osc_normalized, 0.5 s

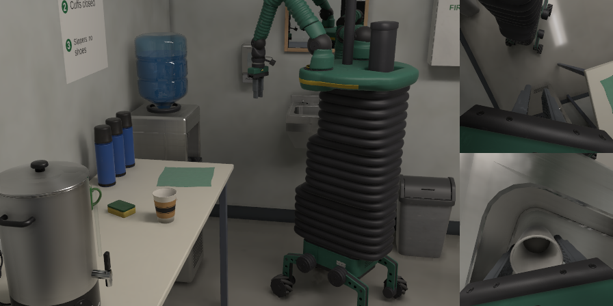R 385 -495 1, 0 0 -100, 39 92 0, 78. L 412 202 288, 0 0 -100, 0 100 0, 26. Base. Camera -1292 2230 875, 65 -69 -32, -73 -68 -1

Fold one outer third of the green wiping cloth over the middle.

[0.000, 0.001, -0.001, 0.004, 0.002, 0.000, -0.78, 0.000, 0.000, 0.000, 0.000, 0.000, 0.000, 0.54, 0.000, 0.000, 0.000]
